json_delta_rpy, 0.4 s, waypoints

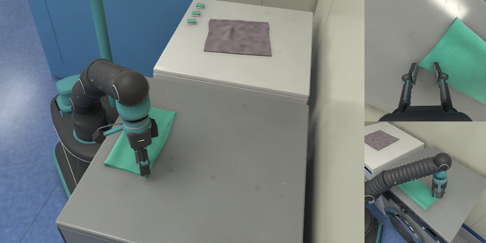R 710 0 885, 12 -2 -99, -98 17 -12, 36. Camera 1274 -192 1610, -63 35 -70, 48 87 0

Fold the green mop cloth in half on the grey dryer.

{"arm": {"position": {"x": -15.5, "y": -32.8, "z": 37.3}, "rotation": {"roll": -0.4, "pitch": -7.1, "yaw": 7.0}, "grip": 0.63}}
